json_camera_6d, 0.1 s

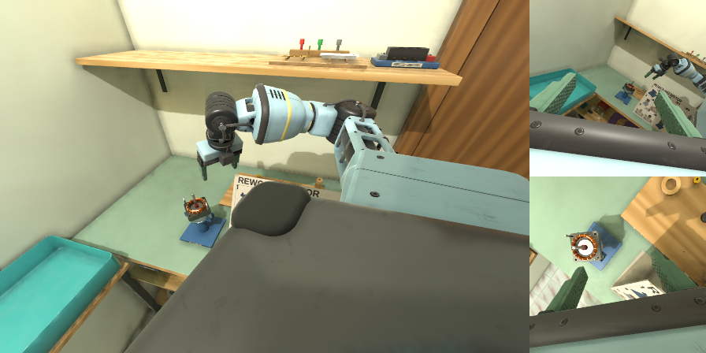R -138 -20 585, -21 57 80, 80 -37 47, 90. L -372 301 -116, -17 -56 81, 96 -28 0, 110. Base. Head -61 39. Camera 632, 0 -78 -63
{"right": {"position": [-0.138, -0.020, 0.585], "rotation": [-0.560, -0.737, 0.379, 0.802, -0.370, 0.469], "gripper": 0.090}, "left": {"position": [-0.372, 0.301, -0.116], "rotation": [-0.220, -0.778, -0.589, 0.961, -0.275, 0.005], "gripper": 0.110}, "base": [0.000, 0.000, 0.000], "head": [-1.063, 0.676]}

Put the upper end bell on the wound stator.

{"right": {"position": [-0.086, -0.033, 0.587], "rotation": [-0.368, -0.787, 0.495, 0.923, -0.245, 0.297], "gripper": 0.090}, "left": {"position": [-0.372, 0.300, -0.116], "rotation": [-0.220, -0.778, -0.588, 0.961, -0.276, 0.005], "gripper": 0.110}, "base": [0.000, 0.000, 0.000], "head": [-1.062, 0.676]}
